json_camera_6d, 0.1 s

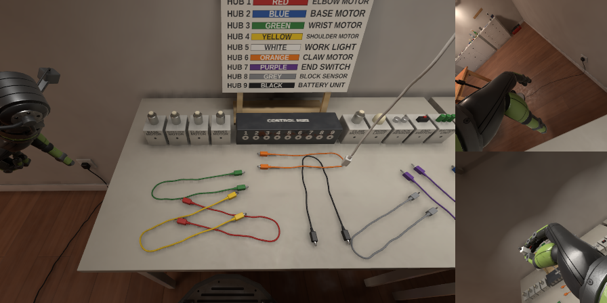R 248 -276 52, -79 -28 55, 58 -64 51, 5, tips 14 36 125, 24 57 126, 6 57 125, -10 43 56, -22 42 51. L -426 23 493, 0 59 81, 100 1 -1, 96, tips 15 12 123, 23 -106 124, 6 -106 125, -10 -40 66, -21 -39 60. Base. Head 0 52. Camera 550, 0 -62 -79
{"right": {"position": [0.248, -0.276, 0.052], "rotation": [-0.209, -0.720, -0.661, 0.578, -0.637, 0.510], "gripper": 0.005, "thumb": [0.014, 0.036, 0.125], "index": [0.024, 0.057, 0.126], "middle": [0.006, 0.057, 0.125], "ring": [-0.010, 0.043, 0.056], "little": [-0.022, 0.042, 0.051]}, "left": {"position": [-0.426, 0.023, 0.493], "rotation": [0.010, -0.807, 0.591, 1.000, 0.008, -0.006], "gripper": 0.096, "thumb": [0.015, 0.012, 0.123], "index": [0.023, -0.106, 0.124], "middle": [0.006, -0.106, 0.125], "ring": [-0.010, -0.040, 0.066], "little": [-0.021, -0.039, 0.060]}, "base": [0.000, 0.000, 0.000], "head": [0.000, 0.906]}

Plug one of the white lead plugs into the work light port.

{"right": {"position": [0.248, -0.277, 0.051], "rotation": [-0.209, -0.719, -0.663, 0.578, -0.638, 0.509], "gripper": 0.000, "thumb": [0.018, 0.066, 0.112], "index": [0.021, 0.041, 0.120], "middle": [0.005, 0.044, 0.118], "ring": [-0.010, 0.043, 0.056], "little": [-0.021, 0.042, 0.051]}, "left": {"position": [-0.426, 0.023, 0.493], "rotation": [0.010, -0.807, 0.590, 1.000, 0.008, -0.006], "gripper": 0.096, "thumb": [0.015, 0.012, 0.123], "index": [0.023, -0.106, 0.124], "middle": [0.006, -0.106, 0.125], "ring": [-0.010, -0.040, 0.066], "little": [-0.021, -0.039, 0.060]}, "base": [0.000, 0.000, 0.000], "head": [-0.001, 0.906]}
